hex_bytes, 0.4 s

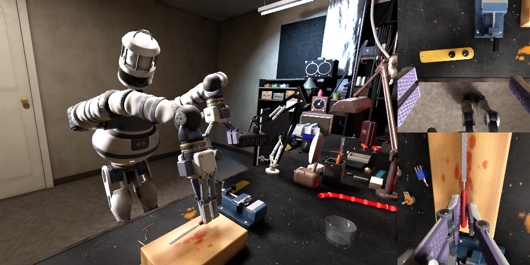R 25 291 431, 22 95 -24, -64 32 69, 9. L 88 207 701, 17 97 -19, -74 0 -67, 120. Camera 374, 0 22 98, 100 -2 0

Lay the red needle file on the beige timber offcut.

7FE81A852800800800F3A800800800800800800000
